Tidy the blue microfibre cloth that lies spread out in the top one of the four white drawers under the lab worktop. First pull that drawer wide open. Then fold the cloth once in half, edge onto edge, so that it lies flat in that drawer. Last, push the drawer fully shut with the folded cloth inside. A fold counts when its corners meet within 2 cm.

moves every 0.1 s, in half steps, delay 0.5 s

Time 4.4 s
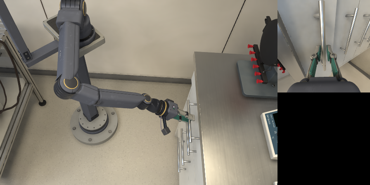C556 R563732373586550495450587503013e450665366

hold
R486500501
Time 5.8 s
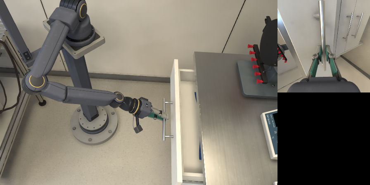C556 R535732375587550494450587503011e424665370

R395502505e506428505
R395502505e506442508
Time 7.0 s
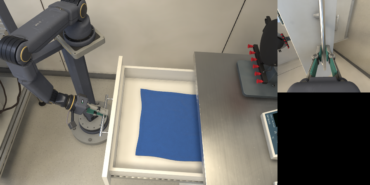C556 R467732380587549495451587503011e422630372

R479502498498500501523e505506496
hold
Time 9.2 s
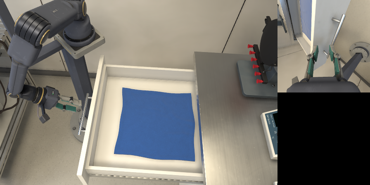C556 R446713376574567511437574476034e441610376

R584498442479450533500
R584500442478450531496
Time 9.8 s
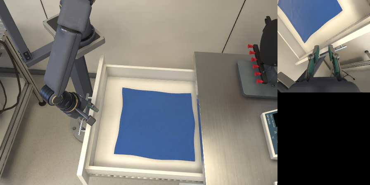C556 R467703361529593523446536424029e473596393

R520602483491480514500e537570480
R504606495491486509500
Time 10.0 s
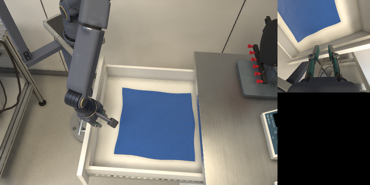C556 R476703354513597520458524412026e483598397

R496584501494492505500
R494556502497496502500
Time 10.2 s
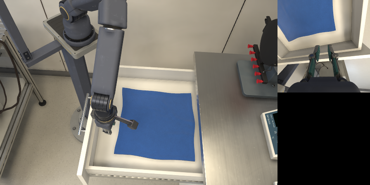C556 R485705348498599512474511404025e492602400

R497528502
R497508500
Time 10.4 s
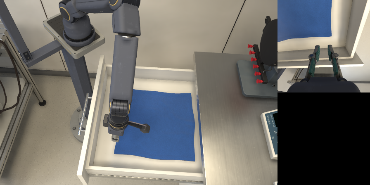C556 R490713345488599507485505401025e499610399

R498502501500500500500
hold
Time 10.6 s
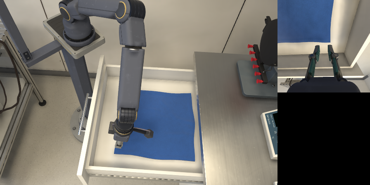C556 R491725344484599503491501400025e502618397

R499500498
R498502497
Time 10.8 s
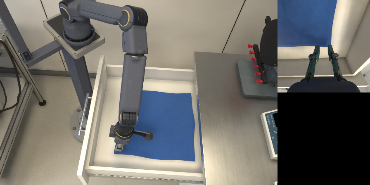C556 R490732344483599501493500400025e503622396

R496506495
R496508495
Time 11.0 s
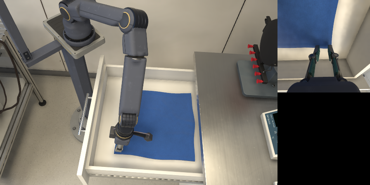C556 R490733344483599501493500400025e503623395

R499510498
R500510500
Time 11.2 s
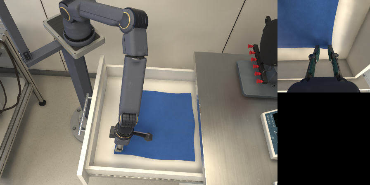C556 R490733344483599501493500400025e503623395

R500510500
R500510500
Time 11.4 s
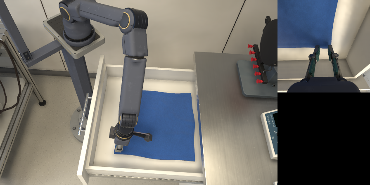C556 R490733344483599501493500400025e503623395

R500510500
R500510500500500500497
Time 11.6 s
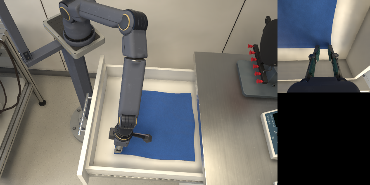C556 R489734343483599501493500400025e503625394

R500510500
R500500500
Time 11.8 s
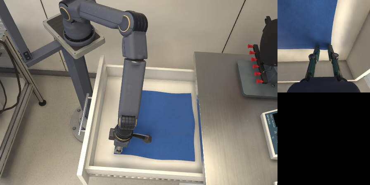C556 R489735343483599501493500400025e503625394

R500500500500500500508
R500502500
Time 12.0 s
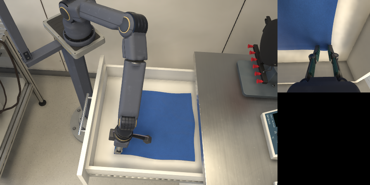C556 R489736343483599501493500400025e503626394

hold
hold
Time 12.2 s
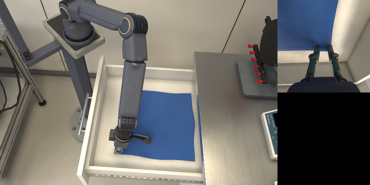C556 R489737343483599501493500400025e503626393

hold
R500504503500500500494
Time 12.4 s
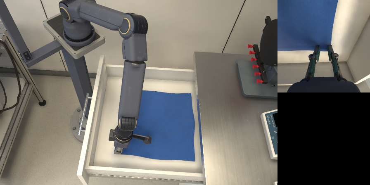C556 R489737343483599501493500400023e503626394

R500504507500500500490
R501504509
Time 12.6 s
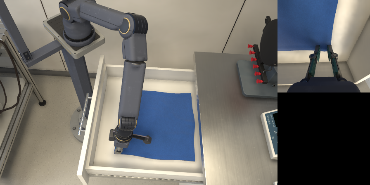C556 R489737343483599501493500400022e503626394

R500504510501500502490
R500504510501500502491
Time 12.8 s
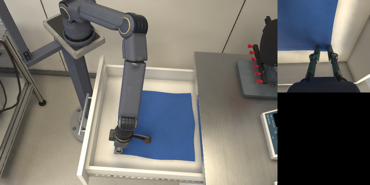C556 R489737343483599501493500400024e503626394

R500504510500500500493
R500504507500500500495
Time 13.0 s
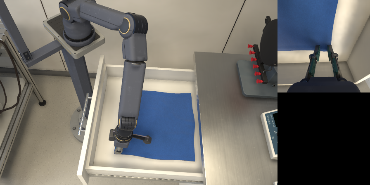C556 R489737343483599501493500400024e503626394

hold
hold
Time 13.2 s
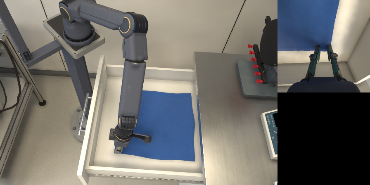C556 R490737344483599501493500400019e503626394

R499484506
R499460513
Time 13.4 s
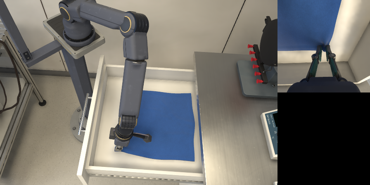C556 R490737345483598501493500400010e504626395

R501436519
R502422530
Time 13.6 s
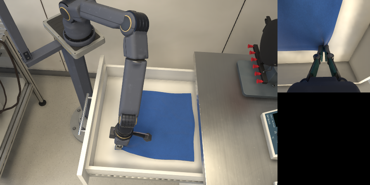C556 R490737345483598500493499400004e504625395

R503420545
R502424558
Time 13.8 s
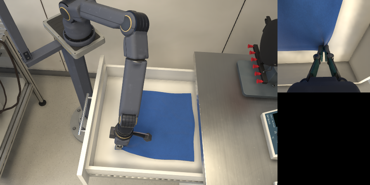C556 R490737345483598500493499400004e504625395

R502434570e501442573
R504448581
